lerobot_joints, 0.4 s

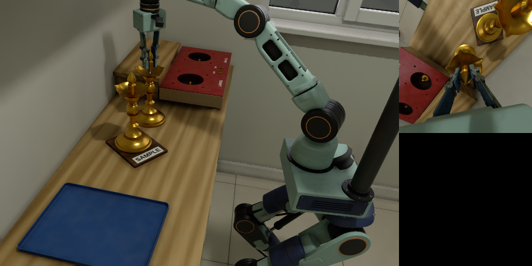R joints 29 45 15 41 -11 95 -157, 599 -249 242, 0 0 -100, 67 74 0, 25. Torso joints 230. Base. Camera 390 887 739, 0 -82 -57, -99 -6 9
{"j1.pos": 29.1, "j2.pos": 44.7, "j3.pos": 14.7, "j4.pos": 40.9, "j5.pos": -10.5, "j6.pos": 95.4, "j7.pos": -157.4, "grip.pos": 18, "t1.pos": 229.9, "forward.pos": 0.0, "left.pos": 0.0, "turn_left.pos": 0.0}

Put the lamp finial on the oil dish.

{"j1.pos": 29.2, "j2.pos": 44.6, "j3.pos": 14.8, "j4.pos": 41.8, "j5.pos": -10.5, "j6.pos": 94.7, "j7.pos": -157.3, "grip.pos": 0, "t1.pos": 229.9, "forward.pos": -0.1, "left.pos": -0.2, "turn_left.pos": 0.0}
